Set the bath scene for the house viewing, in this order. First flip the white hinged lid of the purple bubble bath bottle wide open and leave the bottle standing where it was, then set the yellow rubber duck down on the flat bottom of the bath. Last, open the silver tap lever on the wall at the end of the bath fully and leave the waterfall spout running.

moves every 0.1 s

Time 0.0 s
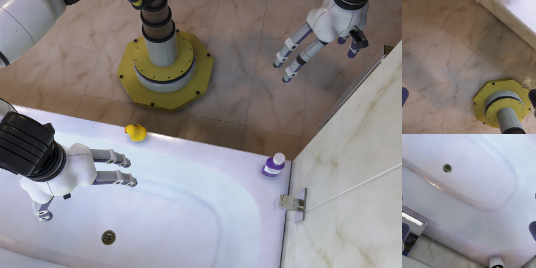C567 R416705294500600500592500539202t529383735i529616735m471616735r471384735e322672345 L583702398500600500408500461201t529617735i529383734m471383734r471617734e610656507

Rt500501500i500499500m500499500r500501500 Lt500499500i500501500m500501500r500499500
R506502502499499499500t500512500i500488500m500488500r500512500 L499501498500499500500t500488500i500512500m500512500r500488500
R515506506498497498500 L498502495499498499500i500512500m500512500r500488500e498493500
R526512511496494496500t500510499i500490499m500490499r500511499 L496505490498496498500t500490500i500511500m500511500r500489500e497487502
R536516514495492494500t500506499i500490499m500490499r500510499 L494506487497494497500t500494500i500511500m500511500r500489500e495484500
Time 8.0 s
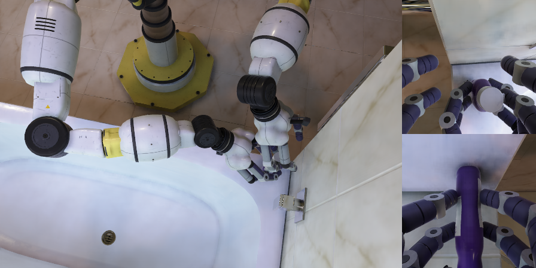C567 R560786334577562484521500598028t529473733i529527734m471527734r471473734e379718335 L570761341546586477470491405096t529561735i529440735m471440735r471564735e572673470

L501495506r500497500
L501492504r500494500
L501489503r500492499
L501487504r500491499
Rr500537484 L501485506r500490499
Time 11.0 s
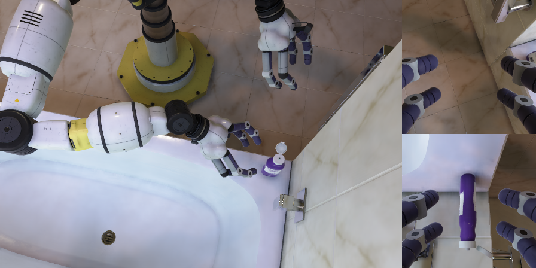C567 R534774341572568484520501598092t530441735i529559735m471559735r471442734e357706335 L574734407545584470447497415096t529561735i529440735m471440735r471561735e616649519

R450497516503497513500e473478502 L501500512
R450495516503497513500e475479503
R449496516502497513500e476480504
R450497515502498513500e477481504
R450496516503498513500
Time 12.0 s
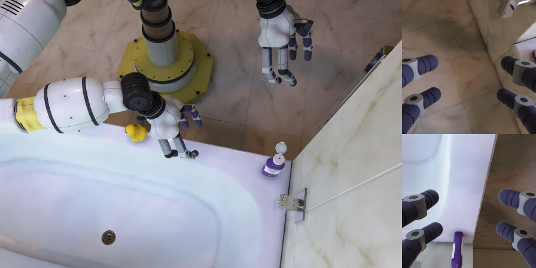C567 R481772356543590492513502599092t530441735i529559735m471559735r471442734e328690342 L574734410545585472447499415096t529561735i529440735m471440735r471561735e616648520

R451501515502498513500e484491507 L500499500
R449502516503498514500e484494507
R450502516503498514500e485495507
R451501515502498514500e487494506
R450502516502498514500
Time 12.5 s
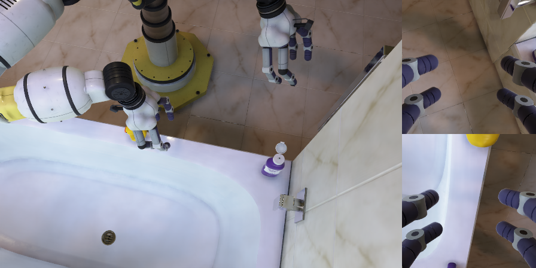C567 R451772366522597496509502600092t530441735i529559735m471559735r471442734e317686347 L574733410545585471447499415096t529561735i529440735m471440735r471561735e616648520

R451503515503498514500
R453501515503498513500
R456501514502499512500
R466502510502499510500
R476502508502499508500
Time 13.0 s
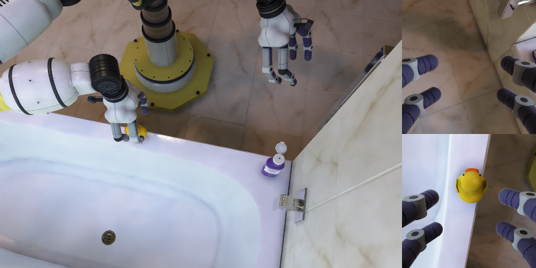C567 R427773373505600499506501600092t530441735i529559735m471559735r471442734e307685353 L574733410545585472447499415096t529561735i529440735m471440735r471561735e616648520

R488501504
hold
R500500500
R500500500500500502500
hold
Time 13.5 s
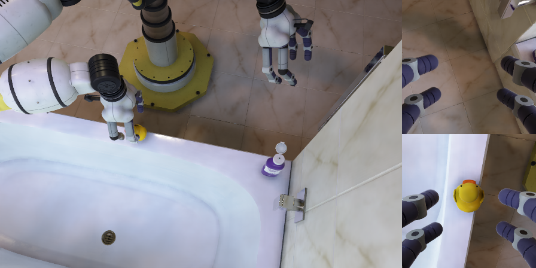C567 R424773374501600500505500600092t530441735i529559735m471559735r471442734e307685353 L574733410545585472447500415096t529561735i529440735m471440735r471561735e616648520

hold
R500500500
hold
hold
R500501500
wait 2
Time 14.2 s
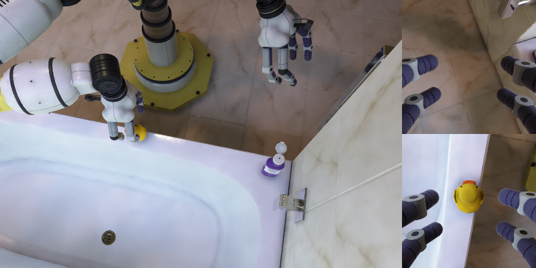C567 R424773374500600500505500600092t530441735i529559735m471559735r471442734e308685353 L574733410545585472447500415096t529561735i529440735m471440735r471561735e616648520

hold
R502508500500498500500t500505500i500495500m500495500r500505500
R504519499500496500500
R504531499500496500500t500505500i500495500m500495500r500505500
R503537500t500505500i500495500m500495500r500505500
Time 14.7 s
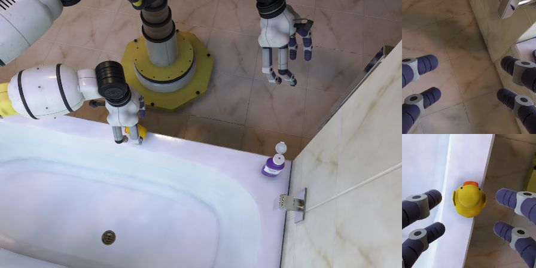C567 R425783374499600500501500600081t530447735i529554735m471554735r471446734e310687351 L574734410545585472447500415096t529561735i529440735m471440735r471561735e616648520

R502539501500499499500t500505500i500495500m500495500r500505500e504507498
R500538500t500505500i500495500m500495500r500505500e503505499
R499529500t500505500i500495500m500495500r500505500
R500518501t500505500i500495500m500495500r500505500
R500508501t500505500i500495500m500495500r500505500
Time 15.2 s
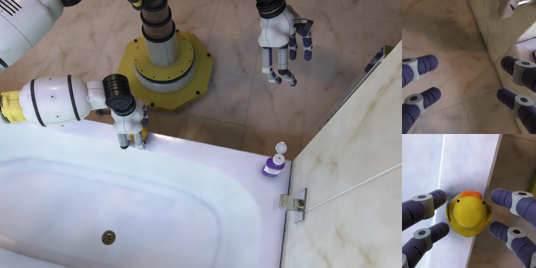C567 R426798374500600501500499600066t530455735i529546735m471547735r471454734e313691350 L574733410545585472447500415096t529561735i529440735m471440735r471561735e616648520

R500503500t500505500i500495500m500495500r500505500
Rt500505500i500495500m500495500r500505500
Rt500505500i500495500m500495500r500505500
Rt500505500i500495500m500495500r500504500
Rt500505500i500495500m500495500r500505500
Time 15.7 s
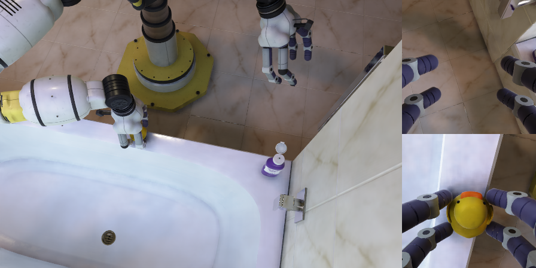C567 R426798374500600500500500600050t530463735i529539735m471540735r471460734e312691350 L574733410545585472447500415096t529561735i529440735m471440735r471561735e616648520

Rt500505500i500495500m500495500r500505500
Rt500501500i500499500m500499500r500501500
Rt500504498i500494498m500493498r500506498
Rt500508497i500487496m500486496r500512496
Rt500511496i500483495m500482494r500517495
hold
R500498500m500483495
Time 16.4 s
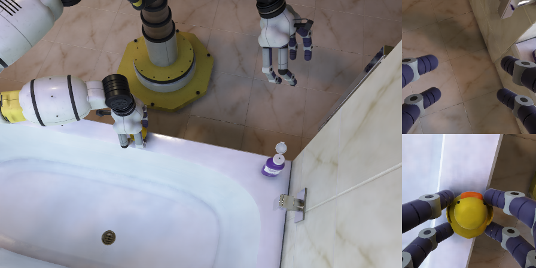C567 R426798374500600500500500600044t530466734i529535734m471537734r471462734e312691350 L574733410545585472447500415096t529561735i529440735m471440735r471561735e616648520

R499488498i500486496
R499479493
R499478477
R499484459500502501500
R499493448
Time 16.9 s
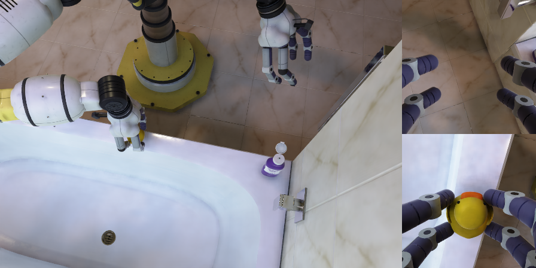C567 R425791367501600500500500600043t530466734i529535734m471537734r471462734e309688352 L574733410545585472447499415096t529561735i529440735m471440735r471561735e616648520

R499498442500503500500
R499501441499503500500
R499503442499503500500
R499510443498503500500
R500518445497503500500e509501494
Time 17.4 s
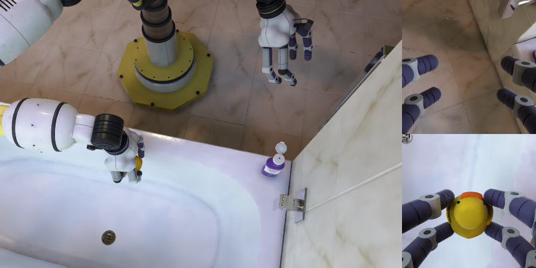C567 R425791335500600503506497600043t530466734i529535734m471537734r471462734e310689351 L574733410545585472447500415096t529561735i529440735m471440735r471561735e616648520

R501529451497503500500
R501536457497503500500
R500545463497503500500
R501548469496503500500
R501550473496503500500
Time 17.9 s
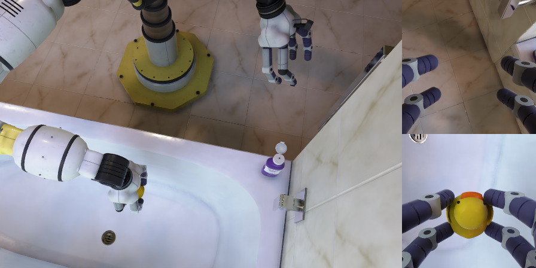C567 R426811313499600503511497599043t530466734i529535734m471537734r471462734e319693346 L574733410545585472447500415096t529561735i529440735m471440735r471561735e616648520

R501552473497503499500e518512492
R501551473497503499500
R502551472497503499500
R502552474497502499500
R501552474496502499500
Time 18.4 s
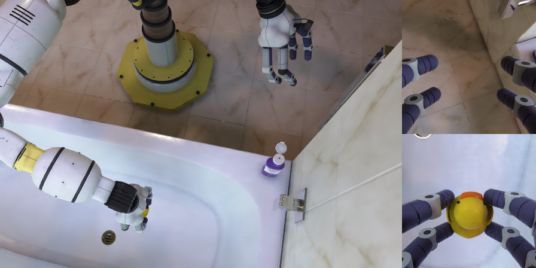C567 R427838298499600503516497599043t530466734i529535734m471537734r471462734e332703341 L574734410545585472447500415096t529561735i529440735m471440735r471561735e616648520

R501550474496503499500
R501551474497503500500
R501551475497502500500e528523496
R501550478497502500500e527524498
R500546485e522522500
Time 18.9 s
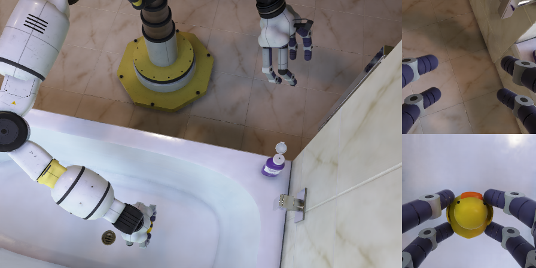C567 R428865285500600503520497598043t530466734i529535734m471537734r471462734e348716339 L574733410545585472447500415096t529561735i529440735m471440735r471561735e616648520

R500543492496501499500
R500539497
R500536499
R500527500
R500517501
